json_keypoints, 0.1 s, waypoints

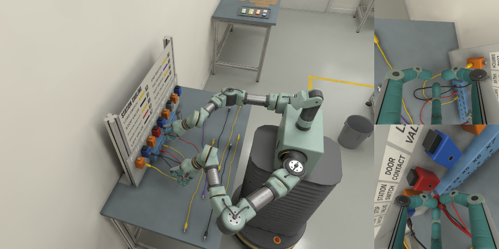R 705 76 174, 75 12 -65, -64 -9 -76, 9, tips 0 -7 130, 15 6 133, -13 6 133. L 547 338 202, 61 22 -76, 72 26 65, 22, tips 0 19 132, 16 -9 132, -16 -10 133. Base. Camera 265 911 1299, 23 -62 -75, -95 -31 -3
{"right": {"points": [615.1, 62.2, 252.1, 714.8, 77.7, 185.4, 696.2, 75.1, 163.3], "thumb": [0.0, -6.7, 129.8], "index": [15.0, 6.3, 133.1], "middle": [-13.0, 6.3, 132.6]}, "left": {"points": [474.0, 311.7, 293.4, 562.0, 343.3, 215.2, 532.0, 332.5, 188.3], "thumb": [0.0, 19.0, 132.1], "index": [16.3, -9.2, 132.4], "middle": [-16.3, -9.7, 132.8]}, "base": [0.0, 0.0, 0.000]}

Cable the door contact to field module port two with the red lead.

{"right": {"points": [615.3, 63.5, 251.9, 712.1, 78.5, 181.8, 699.2, 76.7, 166.5], "thumb": [0.0, -5.3, 129.3], "index": [4.4, 2.2, 125.9], "middle": [-2.8, 1.6, 125.6]}, "left": {"points": [474.1, 311.8, 293.4, 562.1, 343.5, 215.4, 531.8, 332.6, 188.2], "thumb": [0.0, 19.2, 132.2], "index": [16.5, -9.3, 132.6], "middle": [-16.5, -9.4, 132.8]}, "base": [0.0, -0.3, 0.000]}
